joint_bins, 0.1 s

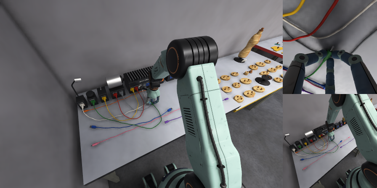R joints 9 35 99 2 38 64, 490 -80 22, 0 0 -100, 26 -96 0, 11, tips 0 -16 147, 10 7 147, -10 7 147. Torso joints 255. Base. Camera 47 181 681, 62 -24 -75, -36 -93 0

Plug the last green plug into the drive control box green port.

128 128 128 128 128 128 0 128 128 128 128 128 128 128 128 128 128 128 128 128
